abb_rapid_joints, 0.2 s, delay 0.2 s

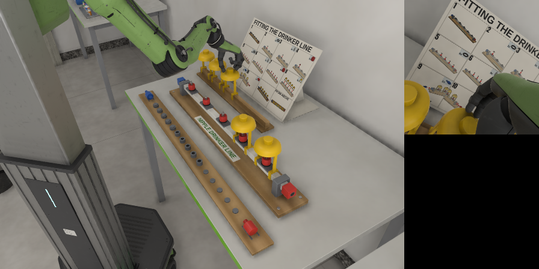R joints 10 30 82 -70 55, 506 -451 149, 0 1 -100, 57 -82 -1, 39, tips 15 20 124, 24 74 125, 6 73 125, -10 40 66. Torso joints 896. Base. Camera -682 -683 786, 74 23 -63, 25 -97 -7
MoveAbsJ [10.4,29.9,81.5,-70.4,55.4], vmax, fine, tool0;
g_MoveTo 38.8;
Set_thumb [15.1,19.7,124.4];
Set_index [24.1,73.7,125.3];
Set_middle [6.3,73.4,125.1];
Set_ring [-10.1,40.5,65.6];
Set_torso [896.4];
Set_base [0.0,0.0,0.0];

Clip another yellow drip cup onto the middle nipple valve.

g_MoveTo 24.9;
Set_thumb [15.2,26.5,124.4];
Set_index [24.1,65.8,125.3];
Set_middle [6.3,65.4,125.1];
Set_ring [-10.1,40.5,65.7];
